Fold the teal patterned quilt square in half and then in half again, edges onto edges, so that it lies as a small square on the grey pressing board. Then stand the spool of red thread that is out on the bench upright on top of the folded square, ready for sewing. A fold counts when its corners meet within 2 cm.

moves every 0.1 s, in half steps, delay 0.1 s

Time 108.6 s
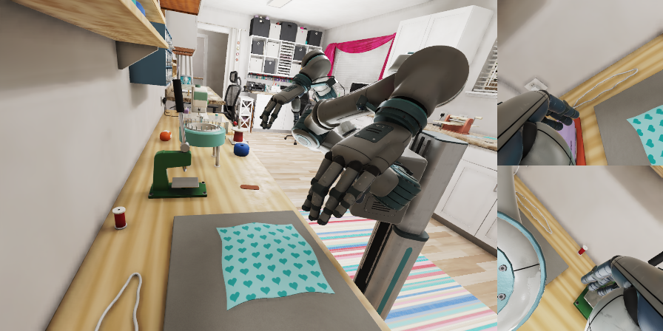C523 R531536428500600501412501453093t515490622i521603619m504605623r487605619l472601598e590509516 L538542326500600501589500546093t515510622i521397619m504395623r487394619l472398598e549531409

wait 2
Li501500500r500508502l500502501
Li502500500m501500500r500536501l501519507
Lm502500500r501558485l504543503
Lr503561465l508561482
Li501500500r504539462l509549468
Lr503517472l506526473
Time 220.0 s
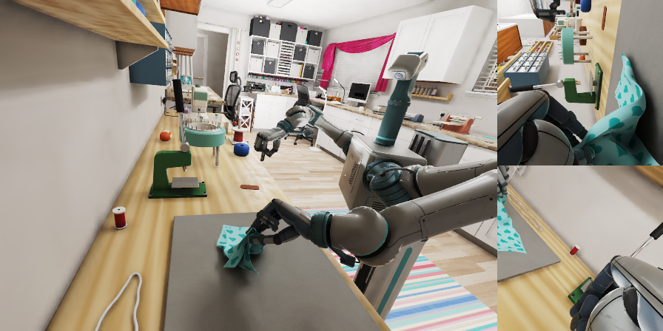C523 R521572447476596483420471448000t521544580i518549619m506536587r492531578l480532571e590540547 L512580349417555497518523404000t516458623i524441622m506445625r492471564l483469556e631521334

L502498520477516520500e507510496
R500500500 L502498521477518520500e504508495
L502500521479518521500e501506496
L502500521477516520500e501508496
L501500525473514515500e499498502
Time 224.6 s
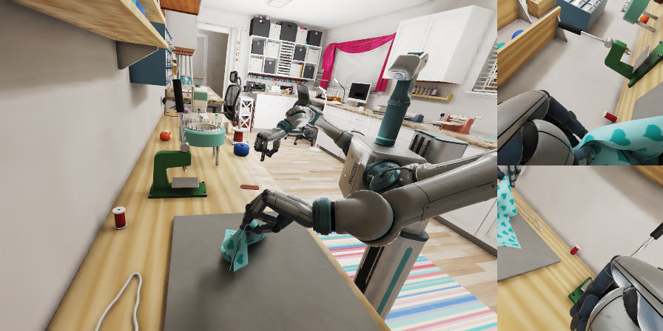C523 R521572447476596483420471448000t521544580i518549619m506536587r492531578l480532571e590540547 L508572343434575501565557450000t516458623i524440622m506445625r492471564l483469556e633518337

L493498488523472499500e522542475
L493500488523472501500e526560468
L493500488523472499500
L495502490522472496500e523622453
L494500492520476498500e513624458
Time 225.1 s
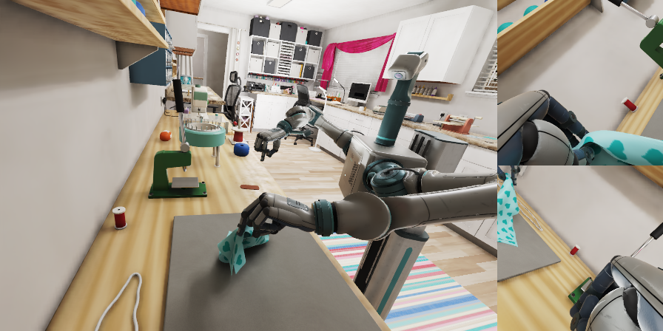C523 R521572447476596483420471448000t521544580i518549619m506536587r492531578l480532571e590540547 L506572340436576501575564483000t516458623i524440622m506445625r492471564l483469556e640538327

L492498493516480501500e500592473
L495498496508488500500e495546488
hold
L500500500500498500500
hold
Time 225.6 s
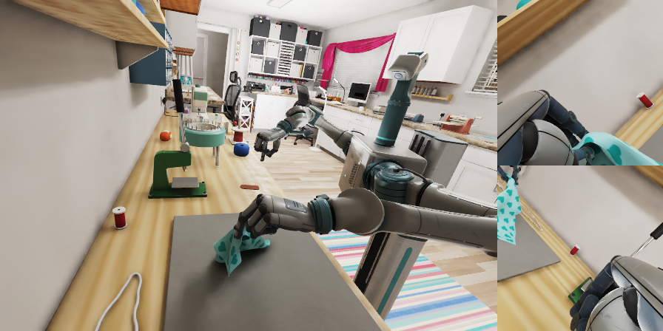C523 R521572447476596483420471448000t521544580i518549619m506536587r492531578l480532571e590540547 L504571339436577501577564498000t516458623i524440622m506445625r492471564l483469556e639551324

L501500498
hold
hold
hold
hold
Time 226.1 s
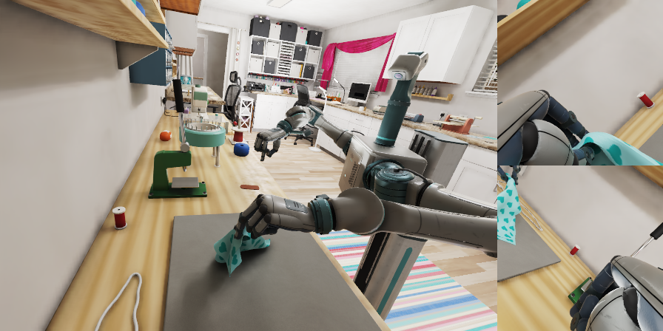C523 R521572446476596483420471448000t521544580i518549619m506536587r492531578l480532571e590540547 L504571339436577501577564499000t516458623i524440622m506445625r492471564l483469556e640551324

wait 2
Le501508498
Le499524496
Le495538494
Le495544494
L500500500e497544495
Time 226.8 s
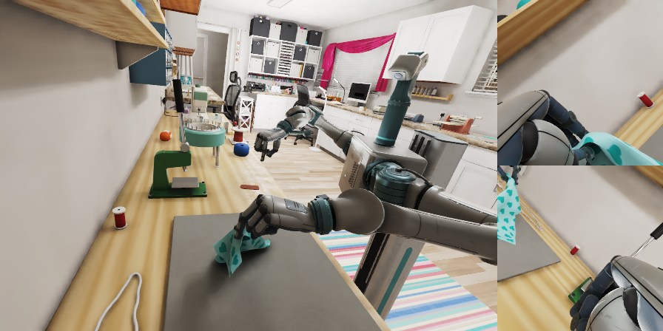C523 R521572447476596483420471448000t521544580i518549619m506536587r492531578l480532571e590540547 L504571339436576500576564499000t516458623i524440622m506445625r492471564l483469556e639558323

Re500498500 Le495544496
L501500502500502500500e494542498
L500494508493508502500e494528498
L499486516486514506500e498504499
L500478521481518509500
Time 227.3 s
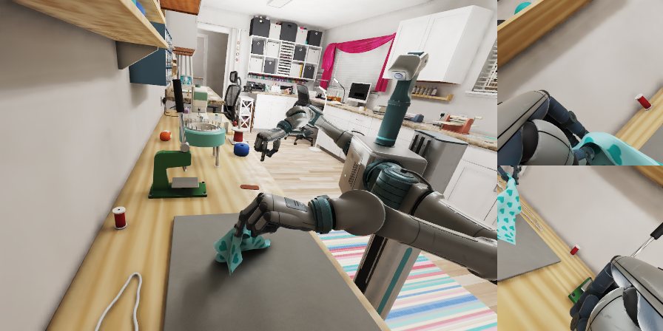C523 R521572446476596483420471448000t521544580i518549619m506536587r492531578l480532571e590540547 L504570340434575500575566491000t516458623i524440622m506445625r492471564l483469556e638566322

L501476525478522512500
L499476525476524511500
L499476525476524511500
L499476525476524511500
L499476525476524511500
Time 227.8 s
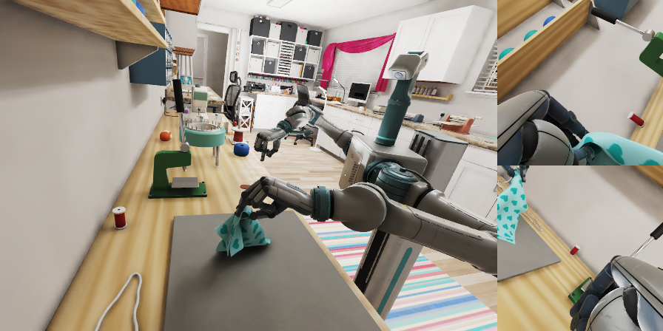C523 R521572447476596483420471448000t521544580i518549619m506536587r492531578l480532571e590540547 L504563347426568498563568462000t516458623i524440622m506445625r492471564l483469556e637564322

L498476527478524512500
L498476527477524514500
L499476525475524513500
L501476525476522511500
L500476527474522511500
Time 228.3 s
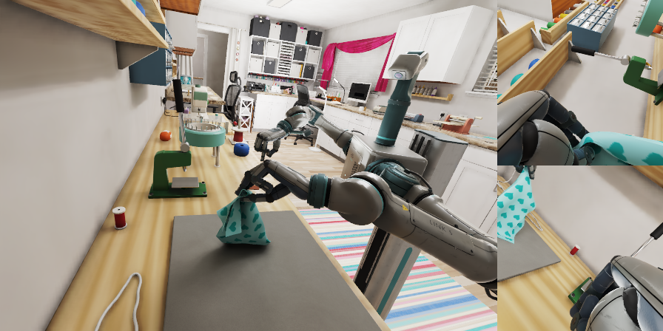C523 R521572446476596483420471448000t521544580i518549619m506536587r492531578l480532571e590540547 L503556354419559501544562435000t516458623i524440622m506445625r492471564l483469556e631572320

L498478527473520513500
L499480525471518512500
L499480525471516512500
L501480525471514512500
L501480525471514512500
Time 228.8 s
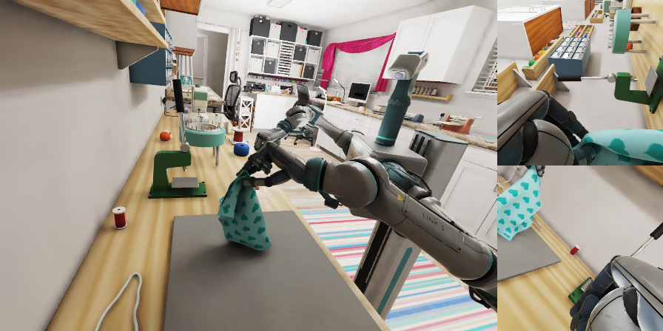C523 R521572447476596483420471448000t521544580i518549619m506536587r492531578l480532571e590540547 L503550361413549499526546415000t517458623i524440622m506445625r492471564l483469556e624574319

L500480527471516512500
L499482525471516512500
L499484525469514512500
L498484527471514512500
L498482529471516512500
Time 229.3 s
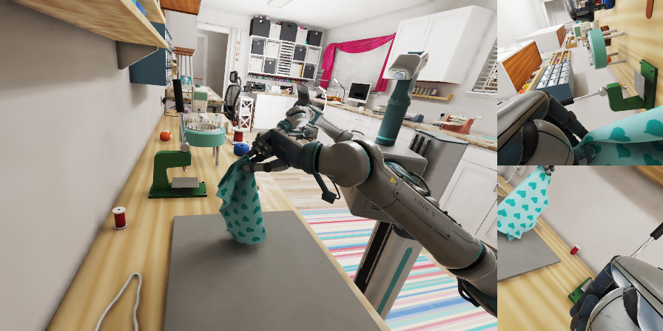C523 R521572446476596483420471448000t521544580i518549619m506536587r492531578l480532571e590540547 L503545367408540499511524404000t517458623i524440622m506445625r492471564l483469556e619572318

L498484529471516512500
L497486530474512511500
L497486537481508509500
L497488545488506505500
L496490549
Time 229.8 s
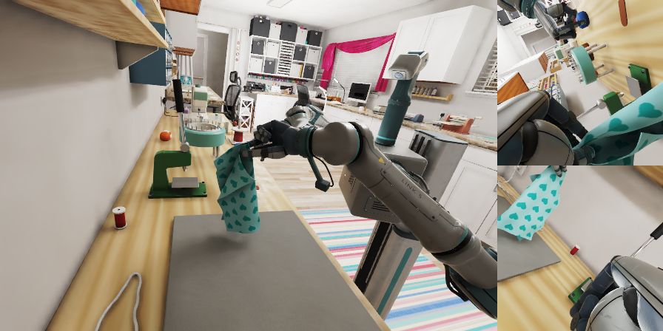C523 R521572446476596483420471448000t521544580i518549619m506536587r492531578l480532571e590540547 L502541378405531502498502400000t517458623i524440622m506445625r492471564l483469556e610568317

L492492546
L494494540
L496496532
L497498524
L498500514
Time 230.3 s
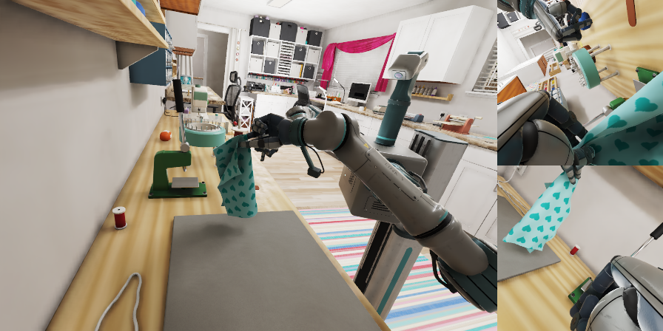C523 R521572447476596483420471448000t521544580i518549619m506536587r492531578l480532571e590540547 L500539388405531502498502400000t517458623i524440622m506445625r492471564l483469556e603565317

hold
hold
hold
hold
hold
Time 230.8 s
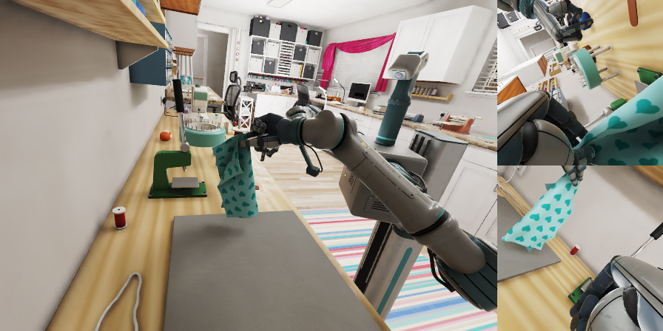C523 R521572447476596483420471448000t521544580i518549619m506536587r492531578l480532571e590540547 L500539388405531502498502400000t517458623i524440622m506445625r492471564l483469556e603565317

hold
hold
hold
hold
hold
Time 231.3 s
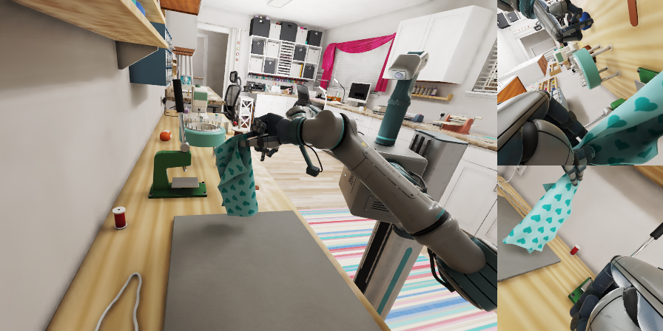C523 R521572447476596483420471448000t521544580i518549619m506536587r492531578l480532571e590540547 L500539388405531502498502400000t517458623i524440622m506445625r492471564l483469556e603565317

hold
hold
hold
hold
hold
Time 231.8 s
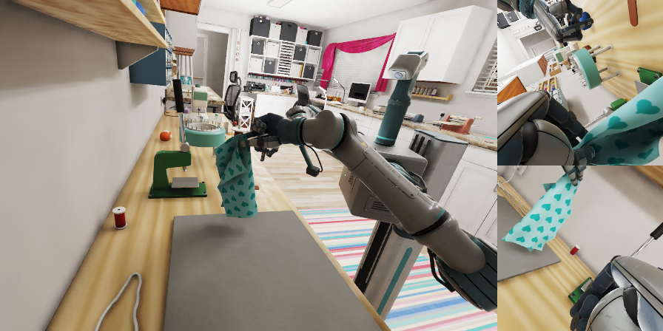C523 R521572447476596483420471448000t521544580i518549619m506536587r492531578l480532571e590540547 L500539388405531502498502400000t517458623i524440622m506445625r492471564l483469556e603565317

hold
hold
hold
hold
hold
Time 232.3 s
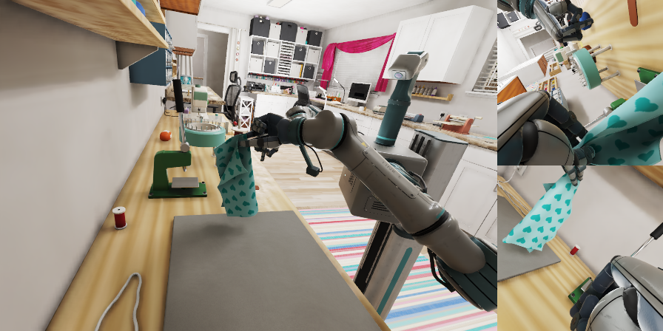C523 R521572447476596483420471448000t521544580i518549619m506536587r492531578l480532571e590540547 L500539388405531502498502400000t517458623i524440622m506445625r492471564l483469556e603565317

hold
hold
hold
hold
hold
hold
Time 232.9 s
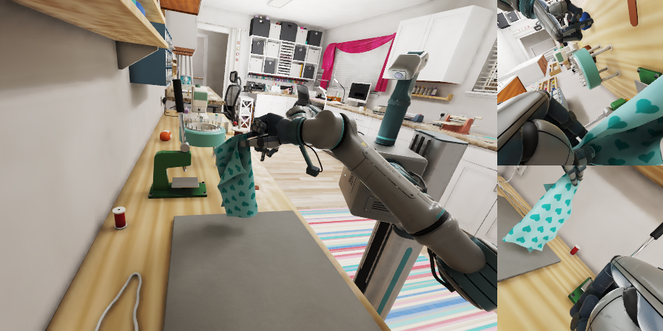C523 R521572447476596483420471448000t521544580i518549619m506536587r492531578l480532571e590540547 L500539388405531502498502400000t517458623i524440622m506445625r492471564l483469556e603565317

hold
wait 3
L502500501487504500500
L503500503475508501500
L503498505468510501500
L503500505466510500500
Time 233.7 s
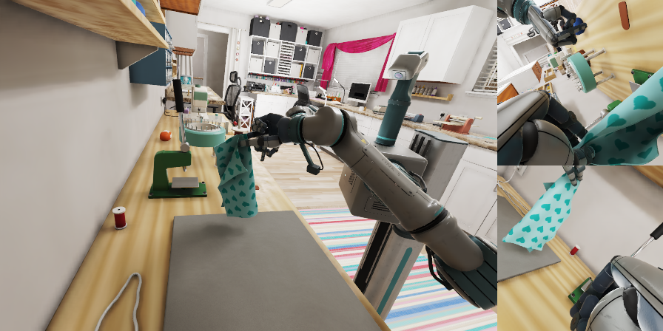C523 R521572446476596483420471448000t521544580i518549619m506536587r492531578l480532571e590540547 L501539389405531502494490401000t517458623i524440622m506445625r492471564l483469556e600563318

L503500505466510500500
L505500506466510500500
L505498506466510500500
L503498505466510500500
L502500507465512500500
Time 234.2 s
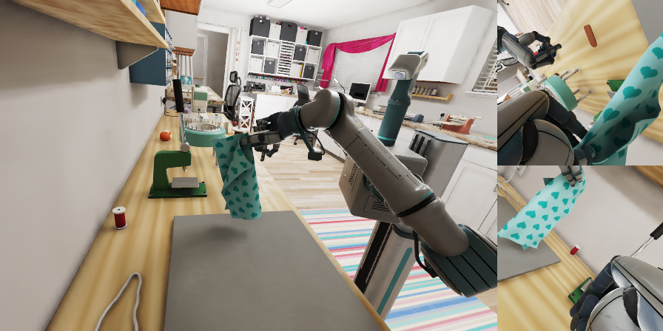C523 R521572447476596483420471448000t521544580i518549619m506536587r492531578l480532571e590540547 L502539390405531502485460410000t517458623i524440622m506445625r492471564l483469556e592558320

L503500505466512500500
L503500505466510500500
L505500506466510502500
L504500507466510502500
L503500505466510500500
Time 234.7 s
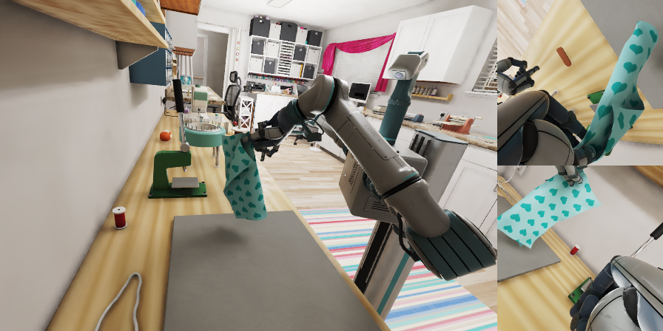C523 R521572447476596483420471448000t521544580i518549619m506536587r492531578l480532571e590540547 L503539392405530502478433429000t518458623i524440622m506446625r492471564l483469556e585554322

L503500505465510500500
L503498505465510500500
L504498507466510500500e472484517
L504500507468510501500
L503502505471510499500
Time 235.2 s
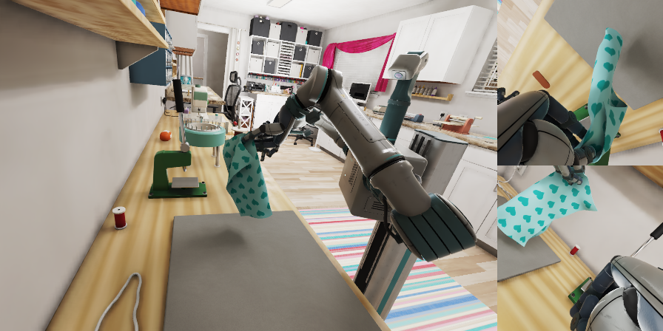C523 R521572447476596483420471448000t521544580i518549619m506536587r492531578l480532571e590540547 L504539393405530502472414457000t518458623i524440622m506446625r492471564l483469556e578549326

L501498502475508501500
L501498502483504501500
hold
hold
hold
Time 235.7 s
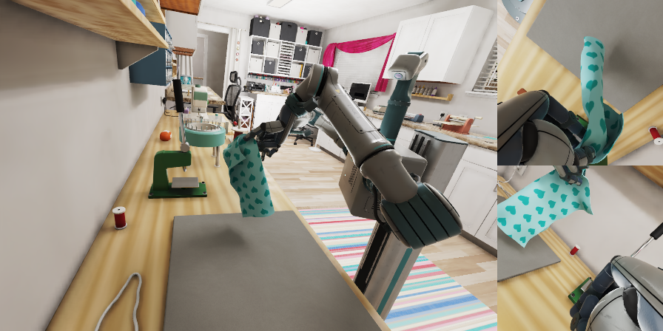C523 R521572447476596483420471448000t521544580i518549619m506536587r492531578l480532571e590540547 L504539394405530501471409472000t518458623i524440622m506446624r492471564l483469556e576547328

hold
hold
hold
hold
hold
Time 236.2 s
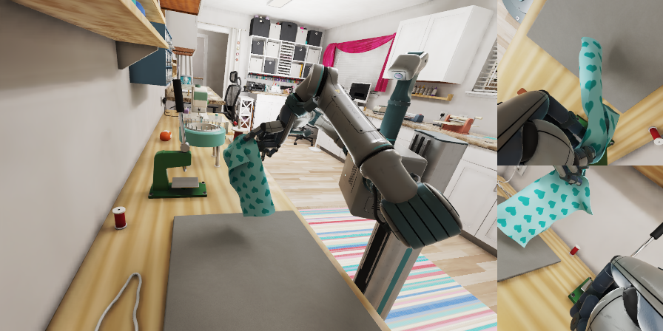C523 R521572447476596483420471448000t521544580i518549619m506536587r492531578l480532571e590540547 L504539394405530501471409472000t518458623i524440622m506446624r492471564l483469556e576547328

hold
hold
hold
hold
hold
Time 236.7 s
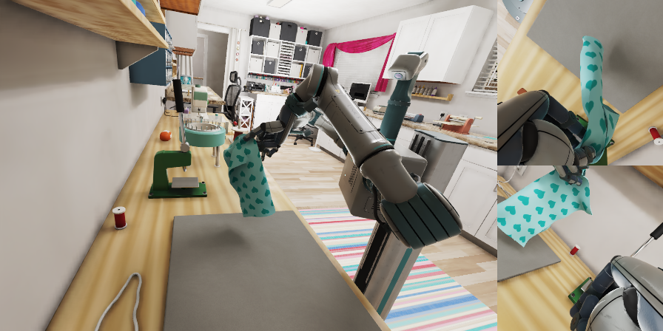C523 R521572447476596483420471448000t521544580i518549619m506536587r492531578l480532571e590540547 L504539394405530501471409472000t518458623i524440622m506446624r492471564l483469556e576547328

hold
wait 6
L498502499
L491510503502500499500
L484520505504500499500
L477526506504498499500
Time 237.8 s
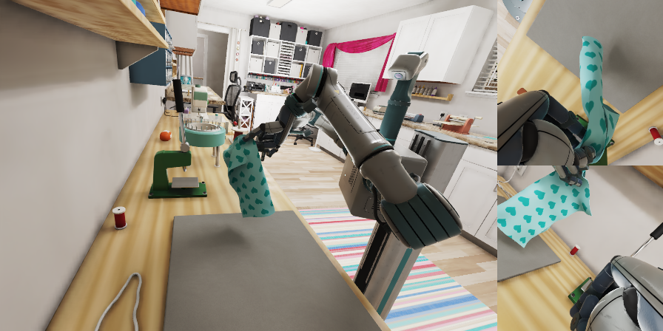C523 R521572447476596483420471448000t521544580i518549619m506536587r492531578l480532571e590540547 L503540394405530502470409471000t518458623i524440622m506446624r492471564l483469556e576547328

L476528503504498499500
L479530500506500500500
L481530492506500500500
L487528481506498500500
L489524474506498500500
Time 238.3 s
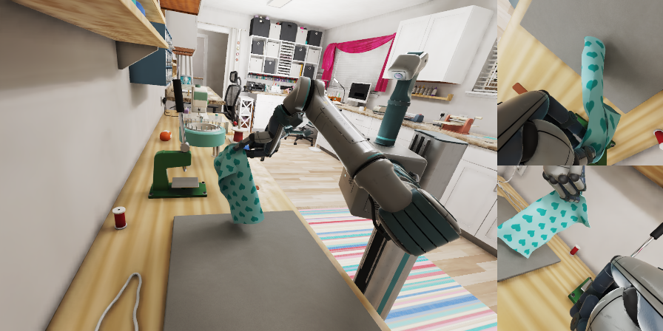C523 R521572447476596483420471448000t521544580i518549619m506536587r492531578l480532571e590540547 L497548394405531502470411466000t518458623i524440622m506446624r492471564l483469556e576550327

L494522471508498500500
L497522470508498500500
L499522468506498500500
L499522468506498500500
L499522470506498500500
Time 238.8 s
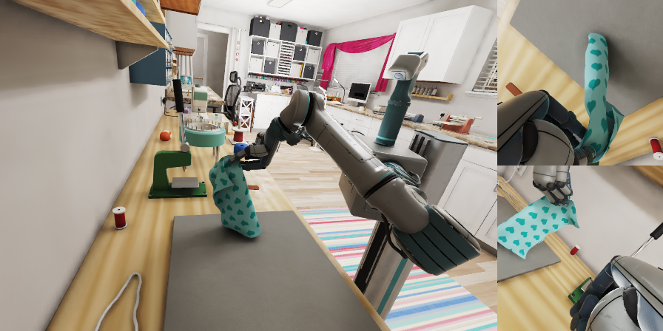C523 R521572446476596483420471448000t521544580i518549619m506536587r492531578l480532571e590540547 L495554386405531502471413459000t518458623i524440622m506446624r492471564l483469556e585556322

L499524470506498500500
L501526471506498500500
L500526473506498500500
L500526473504498499500
L502526473504498499500
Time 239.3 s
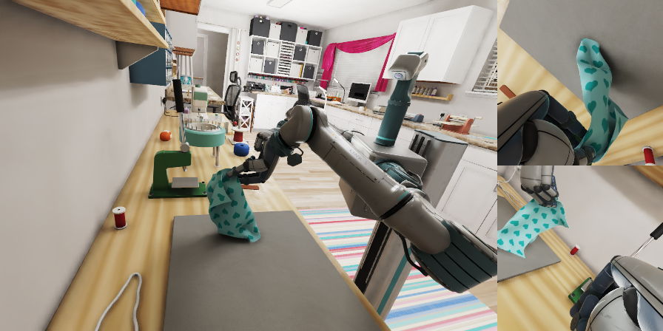C523 R521572446476596483420471448000t521544580i518549619m506536587r492531578l480532571e590540547 L495561378405530502472416454000t518458623i524440622m506446624r492471564l483469556e593560319

L502528473506498500500
L504526474506498500500
L506528475504500499500
L507530477504502499500
L510530480502506499500
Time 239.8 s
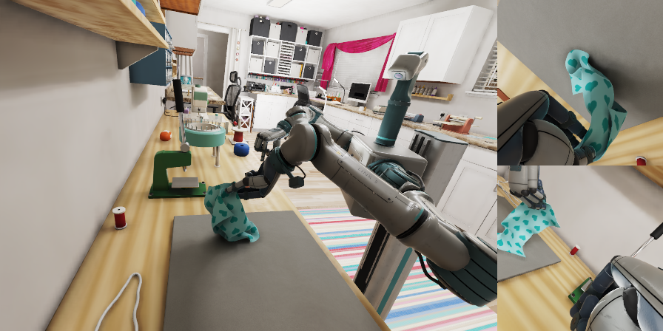C523 R521572447476596483420471448000t521544580i518549619m506536587r492531578l480532571e590540547 L496569371405531502472418450000t518458623i524440622m506446624r492471564l483469556e601564318

L514530481501510498500e535508494
L515530484500512500500
L515528486500512500500
L511516491
L503504497
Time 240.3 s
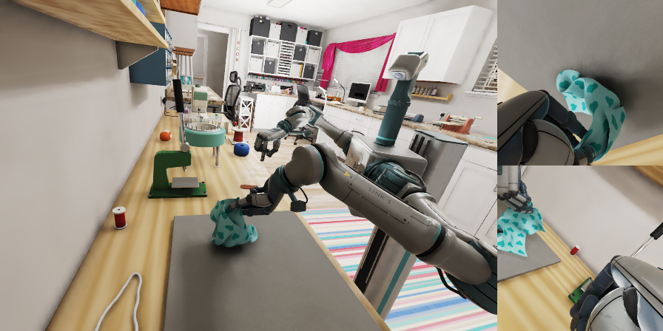C523 R521572447476596483420471448000t521544580i518549619m506536587r492531578l480532571e590540547 L499576367405531510468419451000t518458623i524440622m506446624r492471564l483469556e608566317

hold
hold
hold
hold
hold
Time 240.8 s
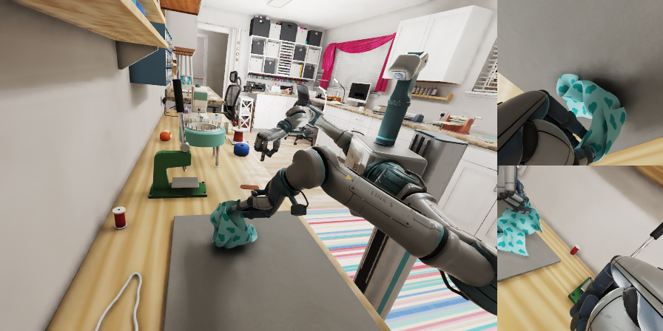C523 R521572447476596483420471448000t521544580i518549619m506536587r492531578l480532571e590540547 L500576366406531511467419452000t518458623i524440622m506446624r492471564l483469556e609566317

hold
hold
hold
hold
hold
